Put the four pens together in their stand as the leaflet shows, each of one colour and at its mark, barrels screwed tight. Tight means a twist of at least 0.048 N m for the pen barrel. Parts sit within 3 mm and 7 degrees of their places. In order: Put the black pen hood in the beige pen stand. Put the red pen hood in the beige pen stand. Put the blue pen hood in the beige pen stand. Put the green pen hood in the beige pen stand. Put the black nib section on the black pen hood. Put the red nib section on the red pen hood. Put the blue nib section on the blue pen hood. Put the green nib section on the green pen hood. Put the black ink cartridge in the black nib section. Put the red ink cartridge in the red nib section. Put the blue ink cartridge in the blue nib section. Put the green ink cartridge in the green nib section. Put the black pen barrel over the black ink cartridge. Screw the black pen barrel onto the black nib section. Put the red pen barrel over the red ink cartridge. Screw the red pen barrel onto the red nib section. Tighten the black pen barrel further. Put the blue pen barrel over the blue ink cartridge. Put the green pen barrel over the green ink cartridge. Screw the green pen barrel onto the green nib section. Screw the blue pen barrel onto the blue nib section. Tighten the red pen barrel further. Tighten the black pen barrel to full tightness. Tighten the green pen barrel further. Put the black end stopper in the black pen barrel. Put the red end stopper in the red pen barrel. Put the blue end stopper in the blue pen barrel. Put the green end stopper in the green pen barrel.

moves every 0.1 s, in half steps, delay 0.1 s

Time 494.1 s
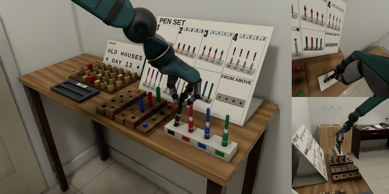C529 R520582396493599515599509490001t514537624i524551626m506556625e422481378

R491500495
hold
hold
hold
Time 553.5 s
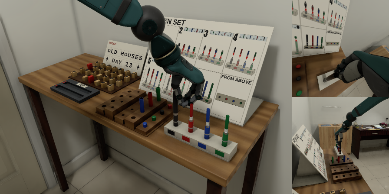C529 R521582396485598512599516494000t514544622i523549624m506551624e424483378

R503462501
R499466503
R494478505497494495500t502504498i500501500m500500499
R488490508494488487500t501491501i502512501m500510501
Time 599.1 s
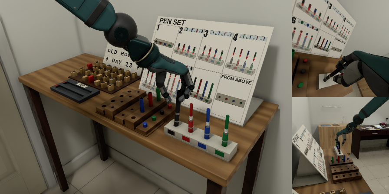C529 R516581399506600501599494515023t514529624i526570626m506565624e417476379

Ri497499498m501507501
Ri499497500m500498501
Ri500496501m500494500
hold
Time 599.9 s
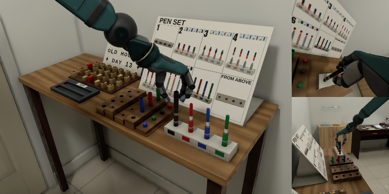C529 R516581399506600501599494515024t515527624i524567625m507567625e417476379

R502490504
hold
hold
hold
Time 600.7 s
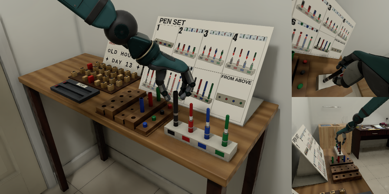C529 R516580399506600501599494515023t515528624i524566625m507566625e416475380

Ri500496500m500495500
Rt500503500i500496500m500495500
Rt500503500i500496500m500495500
Rt500503500i500495500m500495500
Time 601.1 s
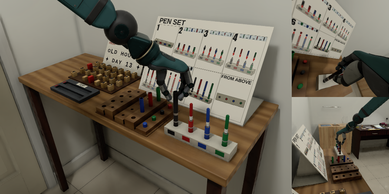C529 R516580399506600501599494515013t515532624i524561625m507560625e416475380

Rt500504500i500495500m500495500
Rt500504500i500495500m500495500
Rt500499500i500495500m500499500
Rt500506498i499497499m499497498
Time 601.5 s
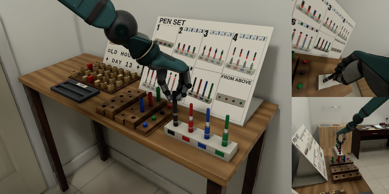C529 R516580399506600501599494515007t515533625i524556626m507555626e416475380

Rt501517494i498494497m499493496
Rt503526489i498491495m499490494
Rt502521492i498491496m499491496
Ri498490496
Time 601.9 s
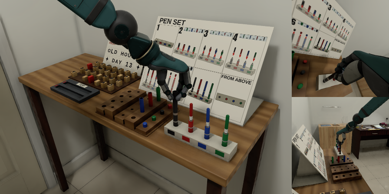C529 R516580399506600501599494515003t516537623i524556625m506554625e416475380

Ri497489496m499490495
Rt502520492
hold
hold
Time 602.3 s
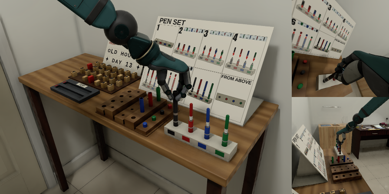C529 R516580399506600501599494515001t516538623i524556626m505552624e416475380

Rt501514495m501497499
R500500500498498501500
R497500504495492498500
R494500510488484495500
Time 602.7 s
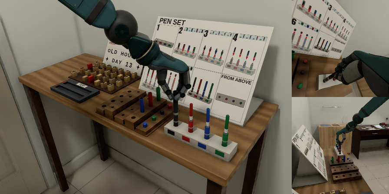C529 R516580399506600500598494517001t516538623i524557626m506550623e416475380

R494502514487480495500
R496504515486480498500t501516494i497487495
R503508514487482504500
R507508514486482509500
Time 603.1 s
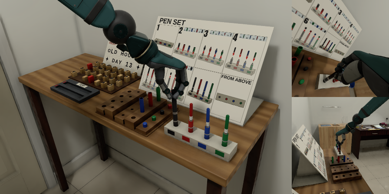C529 R515580402509599491595495532000t516538623i524557626m506550623e416476381

R511510514486484513500t501519492i497485493m500496498
R511510513489486514500t501522491i497484493
R506510508493492512500m500496498
hold
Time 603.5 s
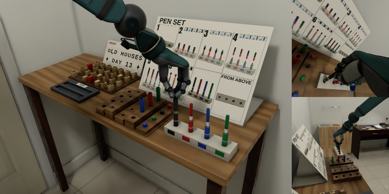C529 R517581404502599484591504540000t516538623i525556625m506549623e419478382

R501508502
hold
hold
hold
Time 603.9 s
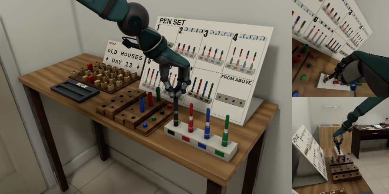C529 R517581404501599483591506541000t516538624i525556625m506549623e420479383

hold
R504508503499498503500t501523490m500497499
R504508505495496504500
R505510506495494507500
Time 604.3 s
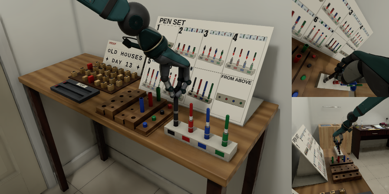C529 R517581404500598482590508542000t516538624i525555625m506549623e420479383

R506510508495494507500
hold
R504510507499498503500i496485494m500499500
hold
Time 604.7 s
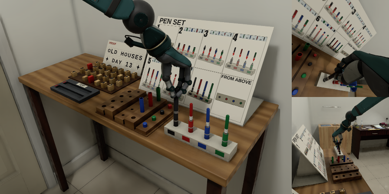C529 R518581404498598480589511545000t515536624i525554625m506548623e421481383

R503510510
hold
Ri495488494m500501501
hold
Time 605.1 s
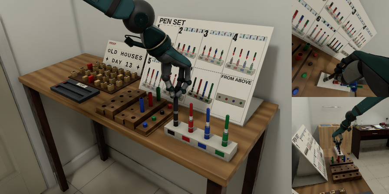C529 R518581404497598480589512545000t515536624i525553625m506548623e421481383

hold
R509510505504506503500
R512510501504512505500
R512510501504512505500
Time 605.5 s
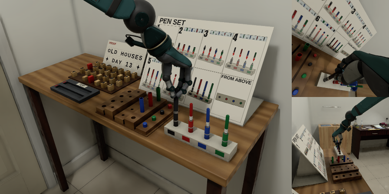C529 R518581404495598481590512542000t514536624i523554625m505547623e422481383

R510510502504508503500
R510510502504506503500t503526489m501503502
R510510502504506503500
R510510502504506503500
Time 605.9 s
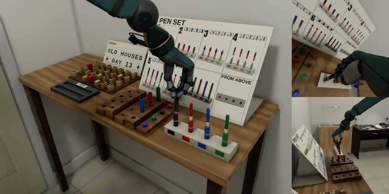C529 R519581403493598483591513538000t514535624i523554625m505547623e423482383

R510510502503506501500
R510510502503506501500
R510510502504506503500
R512510501502506504500t504526489i498489495m500495496
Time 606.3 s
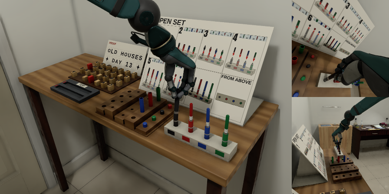C529 R519581403491598485593514535000t514535624i523554625m506547623e423482383

R512510501502506504500
R512510501503506501500
R510508502503506501500i498490496m499497498
R513508500504510503500
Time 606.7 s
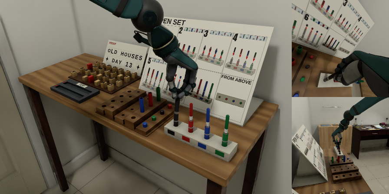C529 R520581403488598487593515532001t515534624i523553624m506546622e424483383

R516508497505512506500
R514510497
R510508502501504502500
R508508503
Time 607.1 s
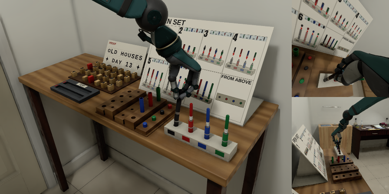C529 R521581402484598490595518527000t514534624i524552624m505546621e425485382

hold
hold
hold
hold
hold
hold
hold
hold
Rm500499499
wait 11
Rt505528488m500499500
hold
hold
hold
hold
hold
hold
hold
hold
hold
hold
Ri497490495m501500500
hold
hold
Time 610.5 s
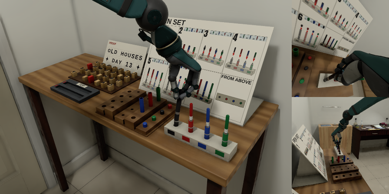C529 R521581402484598490595518527000t514534624i523553624m505546622e426485382

hold
hold
Ri498489496m500501501
hold
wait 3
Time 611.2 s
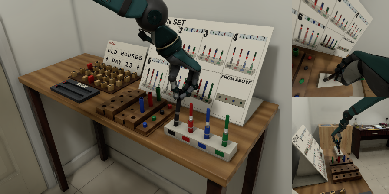C529 R521581402484598490595518527000t515534624i524553625m506546622e426485382

hold
R507508501504508498500
R507508496506512499500
R508506494506516499500
R509508491506516499500
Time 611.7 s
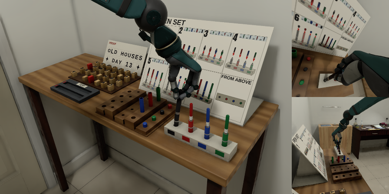C529 R521581401484598493596517523000t514534624i524553625m506547622e425485382

R506508490508516498500
R505508491506516499500
R505508491507516501500t505528488i497488494
R505508493507514501500
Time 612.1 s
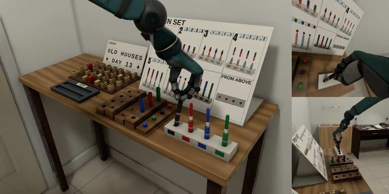C529 R522581399484599500598516512000t514536624i524554625m506548622e425484380

R505508496504510500500
hold
hold
hold
hold
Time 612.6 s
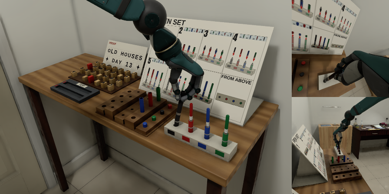C529 R521581399484599503598516508000t514536623i525554625m506548623e425484380

hold
Rt506526489i496486494m500498500
hold
hold
hold
hold
hold
hold
hold
hold
Rt506526489i495486493m500499499
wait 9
Rt507526489i495485493
hold
hold
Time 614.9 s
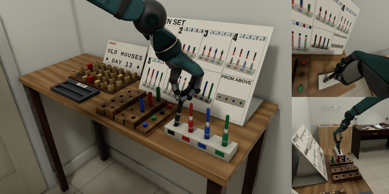C529 R521581399484599503598516508000t515537624i527552624m506548623e425484380

Rt507526489i492485492
hold
hold
hold
